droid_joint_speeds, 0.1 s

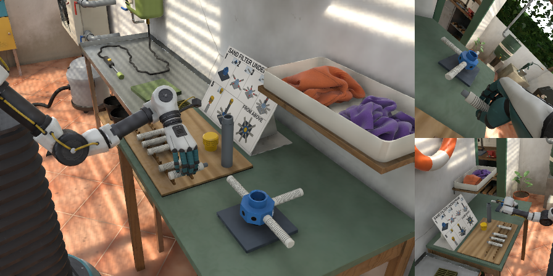R joints 25 20 76 -30 -105 84, 440 -510 112, -6 -16 -98, -20 -96 17, 18, tips 15 29 124, 21 63 126, 4 63 125, -12 61 122, -28 58 109. Torso joints 430. Base. Camera -170 -1293 832, 56 64 -53, 75 -66 -1

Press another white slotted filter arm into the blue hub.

[-0.16, 0.54, -0.16, 0.52, 0.31, 0.01, 0.97, 0.000, 0.000, 0.000, 0.000, 0.000, 0.000, 0.000, 0.000, 0.000, 0.000, 0.000, 0.000, 0.000, 0.000, 0.000, 0.000, 0.000, 0.000, 0.00]
